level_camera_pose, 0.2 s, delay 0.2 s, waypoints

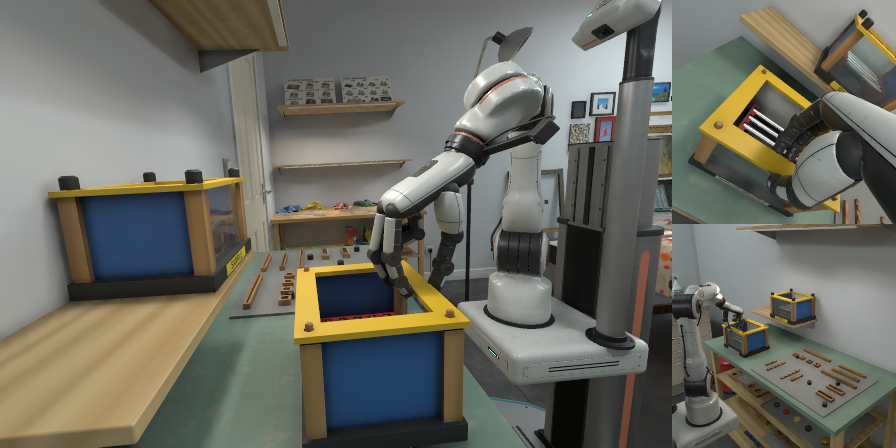R 116 179 475, 0 100 -1, -100 0 -10, 25, tips 21 44 176, 33 90 178, 9 90 178, -14 61 79, -31 60 72. Base. Camera 342, -1 18 98, 100 5 0
R529545369500600499400500490025t500500500i500500500m500500500r500500500l500500500 B500500500

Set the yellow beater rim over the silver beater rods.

R529545369500600499400500490010t502522494i498487496m499486494r499500500l501500500 B500500501
